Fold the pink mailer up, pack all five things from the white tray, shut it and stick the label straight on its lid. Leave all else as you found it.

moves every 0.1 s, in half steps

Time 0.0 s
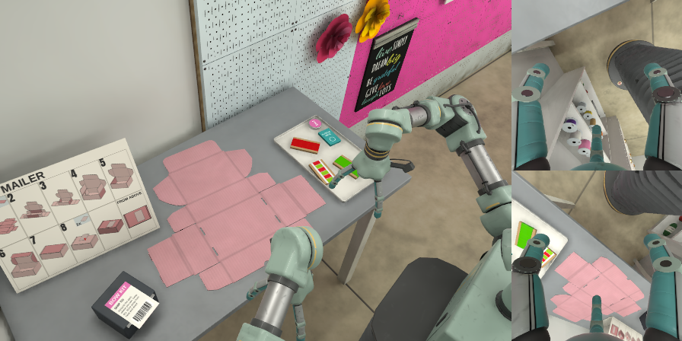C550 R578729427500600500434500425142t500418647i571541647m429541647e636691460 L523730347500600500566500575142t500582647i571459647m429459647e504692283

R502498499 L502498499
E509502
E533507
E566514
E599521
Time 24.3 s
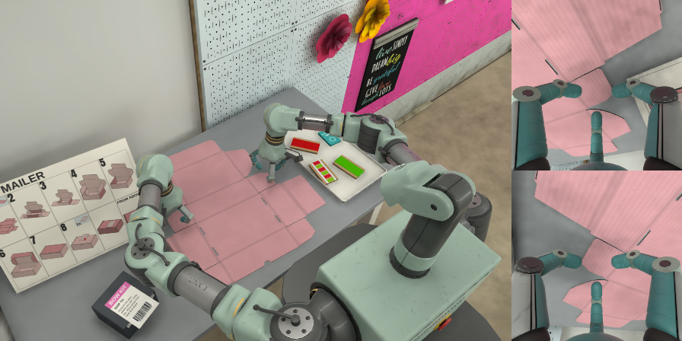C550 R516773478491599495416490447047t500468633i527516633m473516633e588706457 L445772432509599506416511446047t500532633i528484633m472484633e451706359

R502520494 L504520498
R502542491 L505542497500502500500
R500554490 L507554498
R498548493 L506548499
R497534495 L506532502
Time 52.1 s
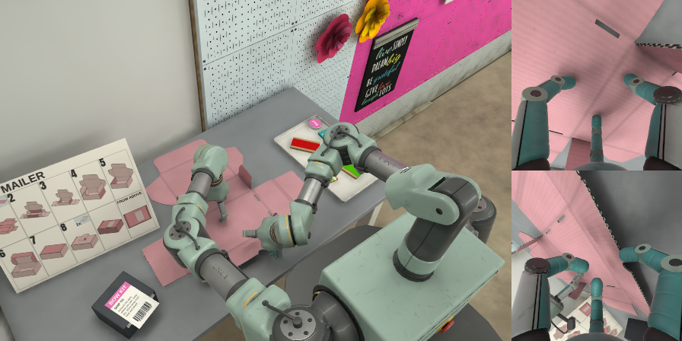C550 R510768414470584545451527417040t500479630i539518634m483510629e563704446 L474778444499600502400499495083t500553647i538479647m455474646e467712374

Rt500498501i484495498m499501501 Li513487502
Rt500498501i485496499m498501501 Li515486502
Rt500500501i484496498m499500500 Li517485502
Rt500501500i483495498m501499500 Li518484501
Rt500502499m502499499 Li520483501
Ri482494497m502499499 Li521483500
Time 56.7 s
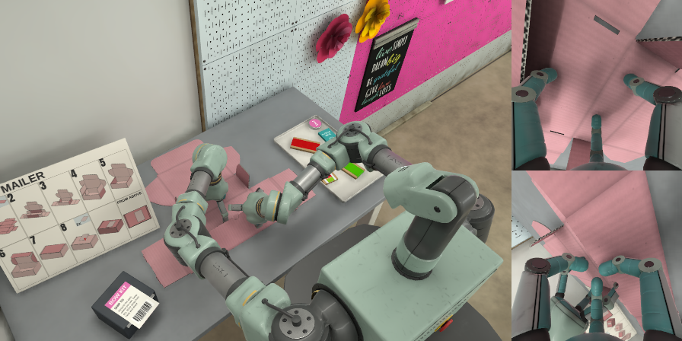C550 R497771440461576552453532418022t500478632i512505628m481511633e573708451 L473779445499600501400500494101t500553647i561464646m455474646e468712375

Ri525520515 Li498501501
Ri526521514 Li496502500
Ri526522514 Li493504500
Ri527522514 Li491505500
Ri528523513 Li490506500
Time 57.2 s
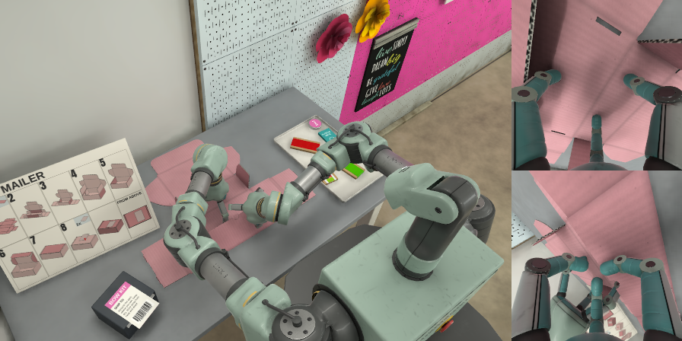C550 R497771440460575553452532418023t500478632i513507628m481511633e573708451 L474778445499600501400500494097t500553647i556467647m455474646e467712375

Ri528523513 Li489506500
Ri529524513 Li489507500
Ri529524513 Li488507500
Ri530524513 Li488507500
Rt500499500i531525512m499500500 Li493504500m502501500
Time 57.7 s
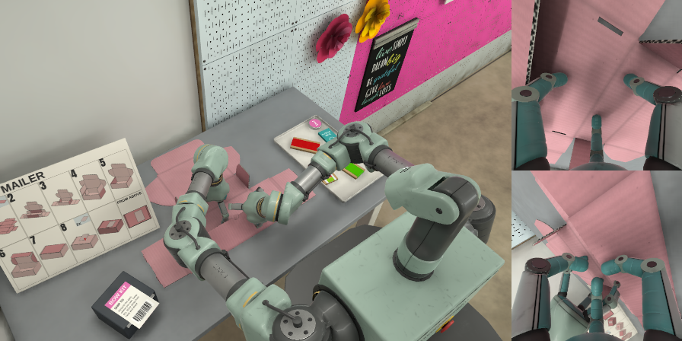C550 R497770440460575553452532418024t500478632i514508628m481511633e573708451 L474778445499600502400499494090t500553647i547473646m455474646e467712374

Ri532526512 L496496502t500497500i493504501m503502500
R498524499i533526511 L495486503m504503500
R500520500504502501500 L491474511t500496500m504503500
R501512506511500506500i529522508 L487460520t500496500i495503500m504502500
R501514511512500507500i524517507 L487440526t500495500
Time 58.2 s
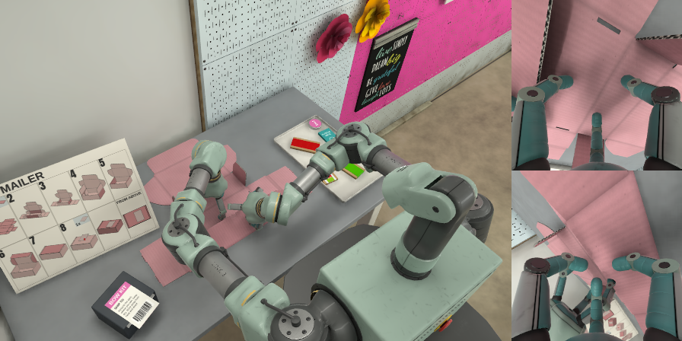C550 R497770441460574554452533419035t500477632i525519633m480511633e573708451 L472775447499600502400499494078t500548647i540477647m460477646e467711375

R499530514512500507500i521514508 L486420527502500501500t500498500i497502500m503501500
R495542516i518512508 L475412508502492501500m501501500
R491550518i513508506 L460416483500482500500t500502500i501499500m499499500
R492542514i492494499 L447422458498470499500t500502500i504498500m497498500
R490550515i488491498m499501501 L441428445498462499500t500501500i503498500m497499500
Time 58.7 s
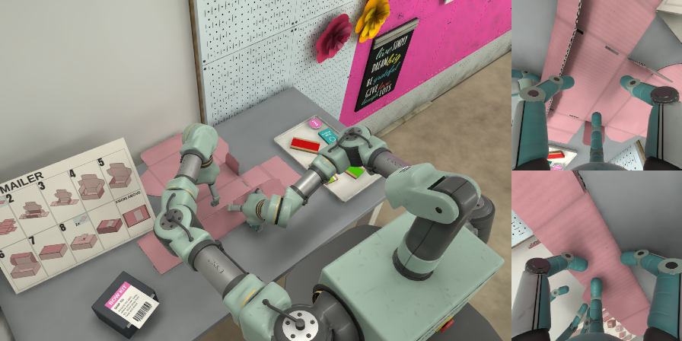C550 R496774442458572555452534419043t500477632i535526638m481510632e574711450 L467760447498600503401498487076t500547647i540477646m460477646e463702375

R490550515i487489497 L444440435500452497500t500509500i509495500m491495500
R493542515i493493499m499502501 L454448430500444497500t500512500i511494500m489494500
R498534509i500496501 L466460421500436497500
R502526507i506499504m499503502 L477468413500430497500
R507504501500502497500i510501505 L485480409500428497500
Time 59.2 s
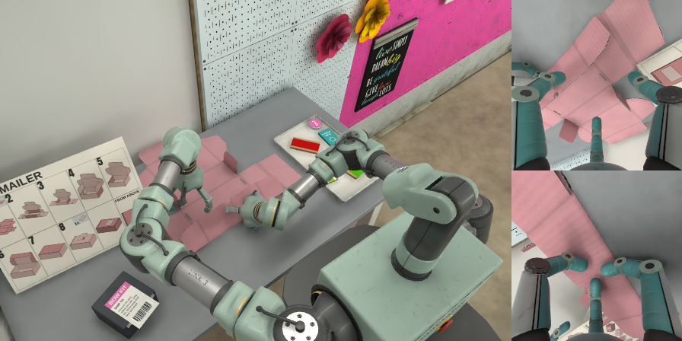C550 R495778443458572556452534420023t500478632i511509629m480510631e573713449 L458750431498600503415500447102t500559647i551471647m449471647e450695361

R509482495490502490500i513502506m499504503 L491486408500426497500i501499500
R514462483478502483500i515503507 L495492407500426497500t500504500i504498500m496498500
R517450465467500477500i513503505m499503503 L502492402501428498500
R522446446460500470500i504502501 L509496392501430498500m497498500
R528454430453500465500i497501498 L513502388503434500500i501499500
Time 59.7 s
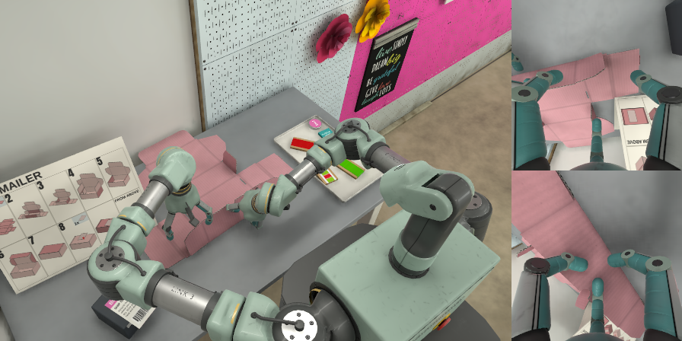C550 R498772439470585542455526415033t500477632i525511636m480514634e572705452 L457749412498600503451502413110t500563647i555469647m446469647e439690344

R530472424452500464500i495500497 L514504386503438500500
R530488424451500466500t500498500i498501497m497501500 L513508388503442500500
R518488445452500467500t500490501i507505500m490505501 L515508392504442501500
R502478471457500468500t500493503i503502501m496500500 L518508394506444499500
R488478498463500473500t500493501i507504502m493502500 L518514397506444499500
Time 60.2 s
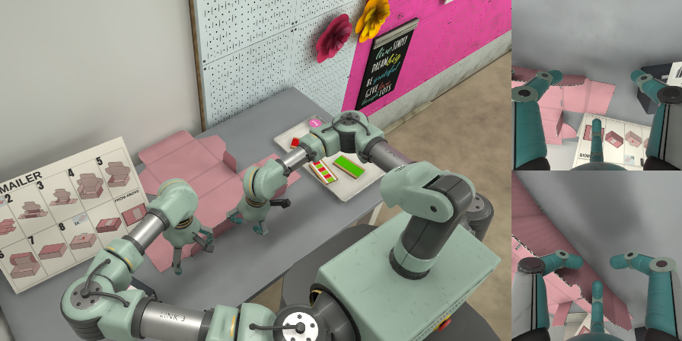C550 R502770427489598516459510409044t500470634i525515634m474516635e568698451 L459750392496600505485505401110t500563647i555468647m445468647e434687325

R483488512466500478500t500493506i511507511m487506511 L517522398506446499500
R487506513469500481500t500482512i517510512m479511513 L514540412504452498500
R494518508469500481500t500481511i514508509m479511511 L510560429504460498500
R499530504467500477500t500487506i510506504m480510505 L506576454501472498500
R503540502464500474500i505503501m486507501 L501586473501482498500
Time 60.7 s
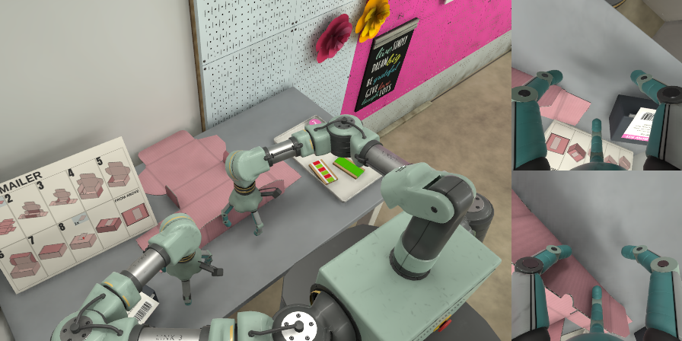C550 R500771428506599492459495409090t500450647i543525646m449530649e564699449 L461761376495600507517508402110t500563647i555468647m445468647e433691310

R503544500471500479500m491504500 L499584489
R503546500t500498500m497501499 L497580498
R503544500m500498499 L499558502
R504542501m502497499
R507538501m503496500
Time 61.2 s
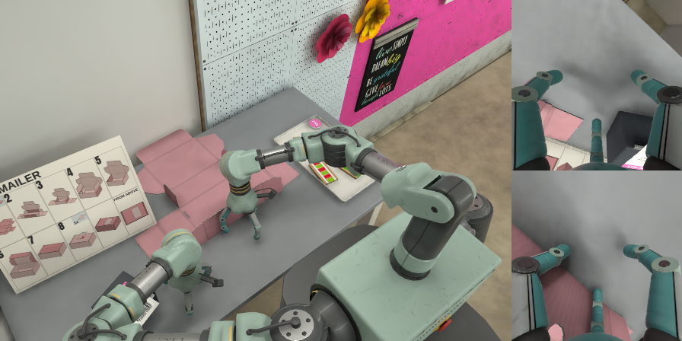C550 R499778428512597481459487410094t500448647i545526646m448532647e561705445 L460773375495600507520508402110t500563647i555468647m445468647e434699309

Rm496499500
Rt500507500i491495500m507493501
Rt500513499i484490498m516488500
Rt500514499i483490498m518486500
Rt500508500i493496499m515486500
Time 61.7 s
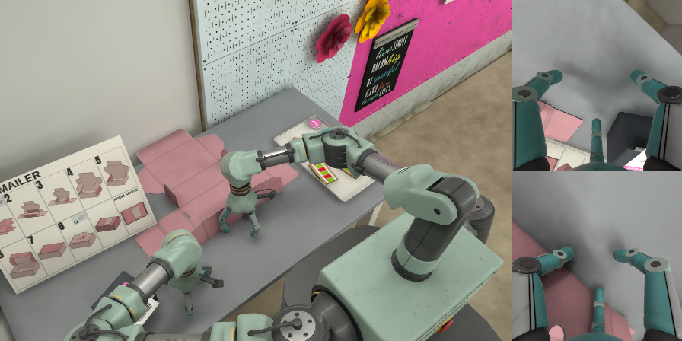C550 R499778429510598483459489410074t500456645i530517645m455533646e561706445 L460774375495600507520508402110t500563647i555468647m445468647e434699309

Rt500501501i503502501
Rt500497502i508505502m506490501
Rt500495502i509505501m502493501
Rt500495501i507504500m501494501 L503498502
Rt500494501i506503500m500495501 L502498504
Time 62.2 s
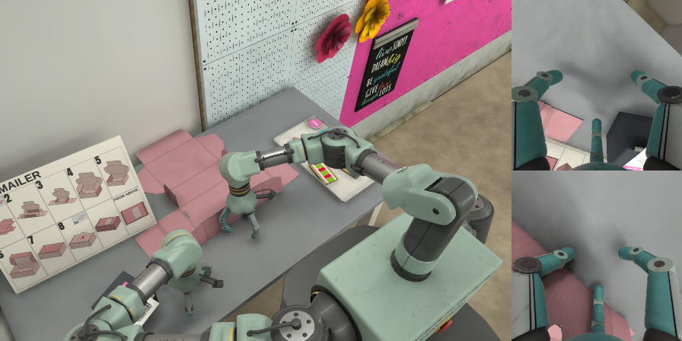C550 R498778429511598484459490409078t500455645i539523646m458528645e561706444 L460774375495600508520508402110t500563647i555468647m445468647e434699309

Rm499496501
Ri503502500
Rt500494502m498497502
Ri502501500
hold
L502488504
Ri501501500m498498501 L498464512
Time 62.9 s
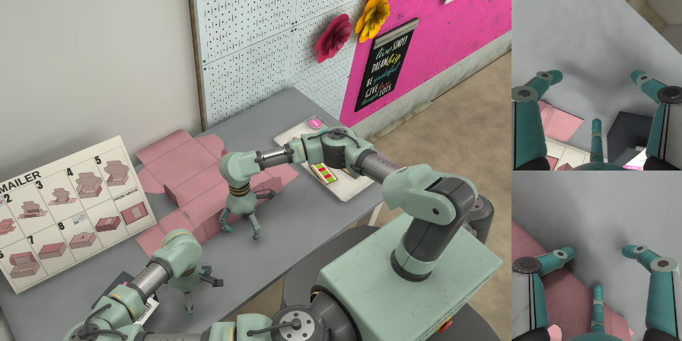C550 R499778429511598484459489409081t500455645i544525646m458528645e561706444 L460773375495600507520508402110t500563647i555468647m445468647e434699310

L491452534499496502500
L474464568499490502500
Rt500493501 L463490588500488500500
L469522575500490500500
L481534546
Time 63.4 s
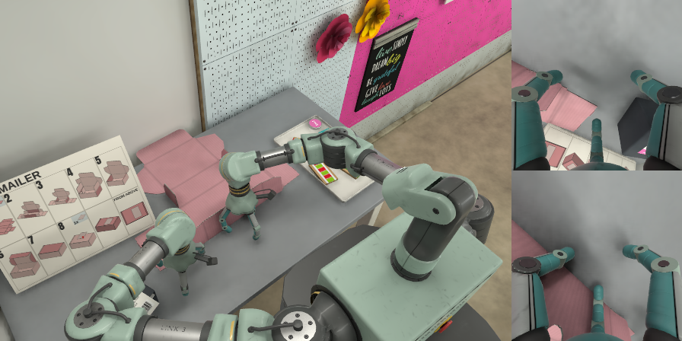C550 R499778429511598483459489409082t500455645i544526646m458528645e561706444 L455770388495600507525508403110t500563647i555468647m445468647e434697319

Rt500493502 L492530519
L498516506
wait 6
L502500501
hold
hold
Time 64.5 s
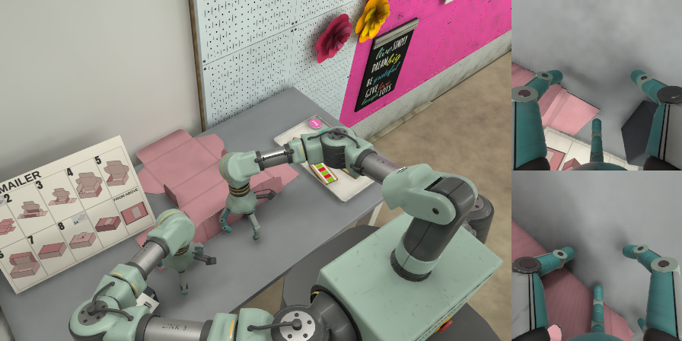C550 R499778429511598484459490409082t500455645i544526646m458528645e561706444 L454774389494600507526508404110t500563647i555468647m445468647e435700321

hold
R528506484495500493500 L510468503
R539480477495498493500 L519434502
R537440492495492493500 L534388499
R520400516495488496500m502499501 L549364480
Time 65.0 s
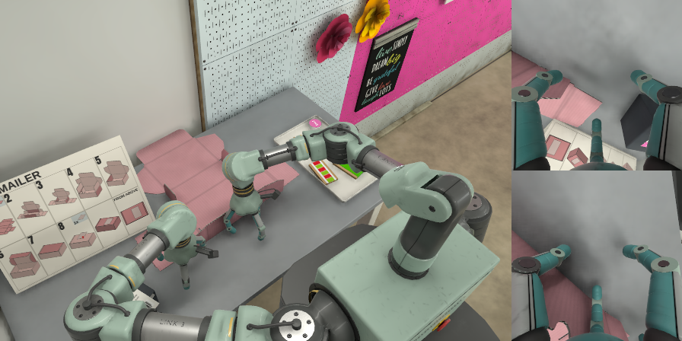C550 R503775427514597482461489408087t500449647i544526646m456526646e563704447 L457763390495600507526508404110t500563647i555468647m445468647e434695321

R492376545498488499500t500499500i501501500m499500501 L553384427500504500500
R471384562498490499500 L546428378497508500500
R454418571 L533468365496510499500
R448452569i501500500 L523488388
R462480551 L513496429497506498500
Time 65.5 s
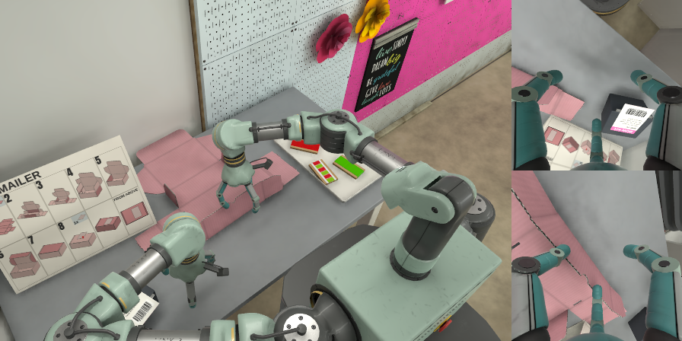C550 R496757439516597482466488407088t500448647i545526646m455527647e558692445 L464752369495600507521508403110t500563647i555468647m445468647e432685307

hold
hold
hold
hold
hold
